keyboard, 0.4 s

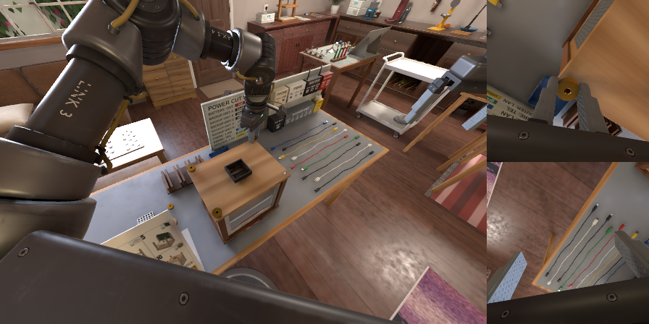R 449 222 309, 0 100 0, -98 0 21, 110. L 39 411 465, 0 100 0, -56 0 -83, 24. Base. Head 12 50. Camera 1455, 0 77 64, 100 0 0

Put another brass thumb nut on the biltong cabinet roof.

L> q10 z11
